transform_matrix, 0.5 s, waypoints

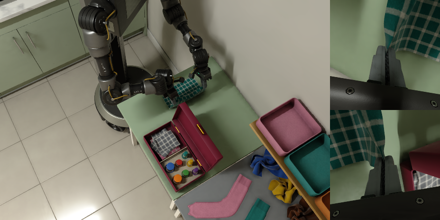R 452 -200 107, 40 -13 -91, 78 -47 41, 3. L 562 -21 107, 35 -21 -91, -78 47 -41, 3. Base. Camera 714 -936 1753, -16 37 -91, 89 46 3
right matrix: 0.482 0.782 0.396 0.452 0.872 -0.472 -0.129 -0.200 0.086 0.407 -0.909 0.107; gripper: 0.003
left matrix: -0.515 -0.782 0.352 0.562 -0.857 0.471 -0.209 -0.021 -0.002 -0.410 -0.912 0.107; gripper: 0.003
base: 0.000 0.000 0.000

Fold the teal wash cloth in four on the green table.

right matrix: 0.482 0.782 0.396 0.448 0.872 -0.472 -0.130 -0.196 0.085 0.408 -0.909 0.105; gripper: 0.006
left matrix: -0.515 -0.782 0.352 0.557 -0.857 0.471 -0.209 -0.017 -0.003 -0.409 -0.912 0.106; gripper: 0.002
base: 0.000 0.000 0.001
